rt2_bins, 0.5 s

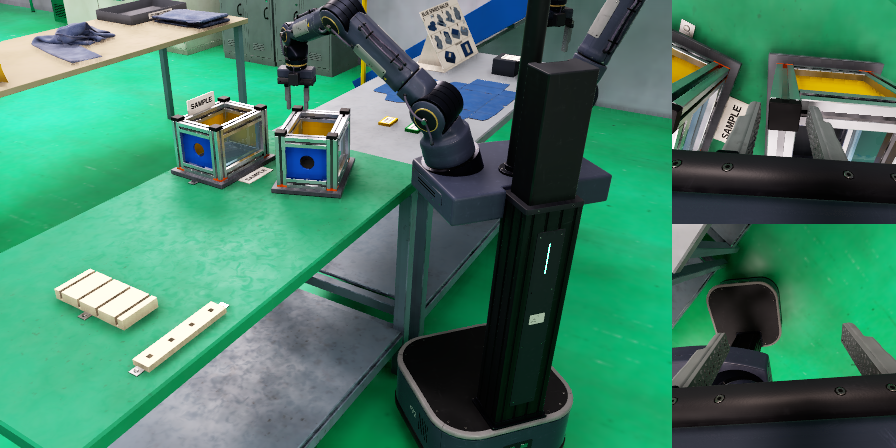R 333 -295 351, 0 0 -100, 0 -100 0, 110. L 514 457 190, 0 0 -100, -47 -88 0, 44. Base. Camera -1443 948 888, 83 -26 -49, -30 -95 0

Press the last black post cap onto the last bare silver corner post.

0 128 128 128 128 128 128 0 93 104 167 128 128 128 153 128 128 128
